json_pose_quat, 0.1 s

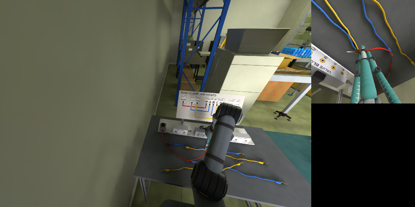R 571 -150 74, -8 0 -100, -99 -13 8, 18. Base. Camera 27 184 856, 80 14 -58, 17 -99 0
{"arm": {"position": [0.571, -0.150, 0.074], "rotation": [0.028, 0.751, -0.659, -0.032], "gripper": 0.018}, "base": [0.000, 0.000, 0.000]}

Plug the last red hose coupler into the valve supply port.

{"arm": {"position": [0.588, -0.131, 0.074], "rotation": [0.012, 0.841, -0.540, -0.017], "gripper": 0.011}}
